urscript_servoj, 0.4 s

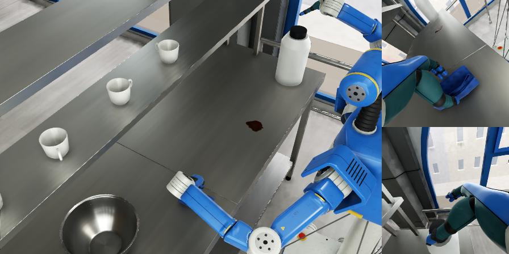R joints 136 116 -94 118 -123 114 -49, 417 -547 418, 71 -29 -65, -37 -93 0, 96, tips 15 -13 123, 21 106 124, 4 106 125. L joints 33 73 -22 88 112 -85 -67, 522 353 40, 0 -1 -100, -12 99 -1, 62, tips 15 -9 124, 21 -86 125, 4 -86 125. Torso joints 549. Camera 116 1158 1286, 34 -63 -70, -88 -47 0
servoj([2.3680, 2.0229, -1.6448, 2.0567, -2.1512, 1.9938, -0.8504]) # right
rq_move(0) # right
set_thumb([0.015, -0.013, 0.123]) # right
set_index([0.021, 0.106, 0.124]) # right
set_middle([0.004, 0.106, 0.125]) # right
servoj([0.5813, 1.2732, -0.3829, 1.5438, 1.9623, -1.4845, -1.1617]) # left
rq_move(90) # left
set_thumb([0.015, -0.009, 0.124]) # left
set_index([0.021, -0.086, 0.125]) # left
set_middle([0.004, -0.086, 0.125]) # left
set_torso([0.549])

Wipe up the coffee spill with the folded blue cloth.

set_thumb([0.015, -0.013, 0.122]) # right
servoj([0.6042, 1.2852, -0.3716, 1.5431, 1.9755, -1.5097, -1.1440]) # left
rq_move(78) # left
set_thumb([0.016, -0.007, 0.124]) # left
set_index([0.021, -0.087, 0.125]) # left
set_middle([0.004, -0.087, 0.126]) # left
